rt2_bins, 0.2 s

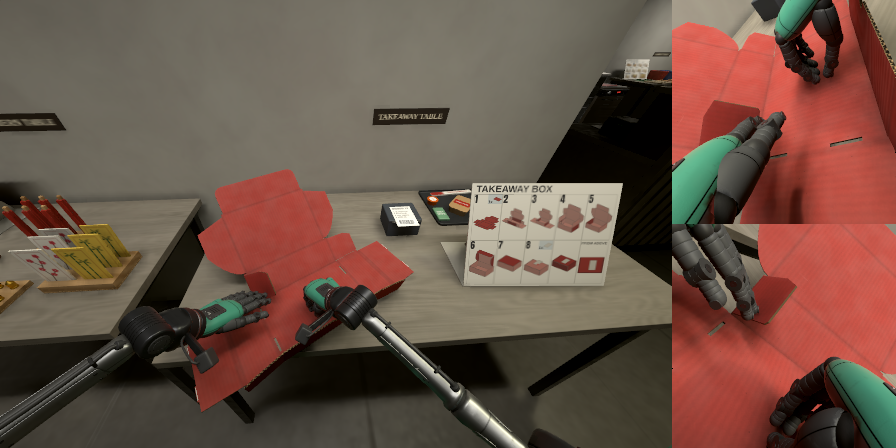R 461 14 799, 13 8 -99, 85 51 16, 4, tips 15 38 124, 21 57 125, 4 57 125, -13 58 121, -27 60 110. L 402 194 810, 1 -1 -100, -83 56 -1, 30, tips 56 -104 75, 27 -143 97, 4 -154 102, -18 -145 97, -40 -124 85. Base. Head -5 35. Camera 116 -7 1367, 77 -7 -63, -9 -100 1

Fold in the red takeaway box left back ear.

0 128 128 128 128 128 128 190 128 128 128 128 128 128 128 128 128 128 128 128 128 128 128 117 139 131 128 129 118 179 128 128 128 128 128 128 129 128 128 128 128 128 128 128 128 128 128 128 128 128
